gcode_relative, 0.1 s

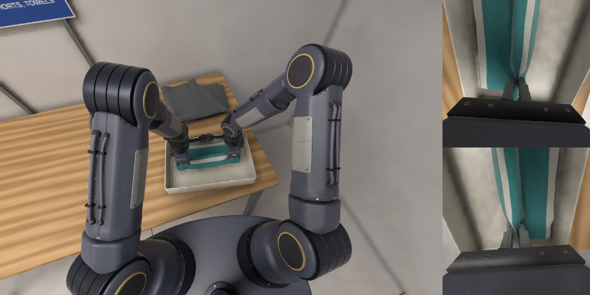R 449 -107 48, 3 0 -100, 100 0 3, 12. L 447 84 48, 4 0 -100, -100 -1 -4, 10. Base. Head -8 58. Camera 42 -10 778, 52 -7 -85, -14 -99 0

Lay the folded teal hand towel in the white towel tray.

T1 G91 G1 X-3.1 Y0.0 Z-2.3 A-0.1 B0.7 C0.0 S7.7
T2 G91 G1 X-3.2 Y0.2 Z-2.8 A0.1 B0.4 C0.0 S6.0
